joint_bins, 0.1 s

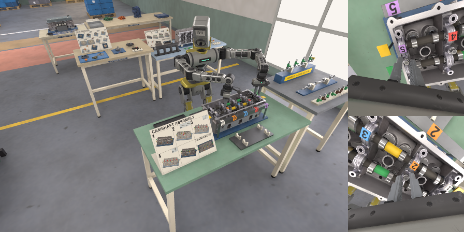R joints 94 9 -87 51 -90 95 171, 571 -68 190, 0 0 -100, 78 -62 0, 18. L joints 102 38 -101 73 -80 89 -169, 542 250 191, 0 0 -100, -37 -93 0, 18. Torso joints 409. Base. Camera 1554 -849 1042, -73 27 -62, 37 93 -3

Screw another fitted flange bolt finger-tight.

128 128 128 128 128 128 120 55 128 128 128 128 128 128 136 55 128 128 128 128
